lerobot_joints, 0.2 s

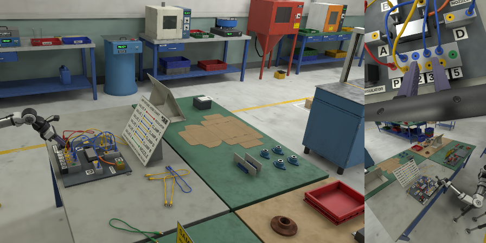R joints -109 76 84 112 -73 -63 -9, 652 389 159, 61 8 -79, 13 -99 -1, 22. Torso joints 680. Base. Camera 670 -1188 1003, 35 83 -43, 93 -36 5
{"j1.pos": -108.8, "j2.pos": 76.1, "j3.pos": 84.1, "j4.pos": 111.6, "j5.pos": -73.0, "j6.pos": -63.0, "j7.pos": -9.2, "grip.pos": 20, "t1.pos": 679.5, "forward.pos": 0.0, "left.pos": 0.0, "turn_left.pos": 0.0}

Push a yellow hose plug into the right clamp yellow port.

{"j1.pos": -108.7, "j2.pos": 75.9, "j3.pos": 83.4, "j4.pos": 112.6, "j5.pos": -73.1, "j6.pos": -63.7, "j7.pos": -12.2, "grip.pos": 20, "t1.pos": 679.6, "forward.pos": -0.1, "left.pos": 0.0, "turn_left.pos": 0.0}
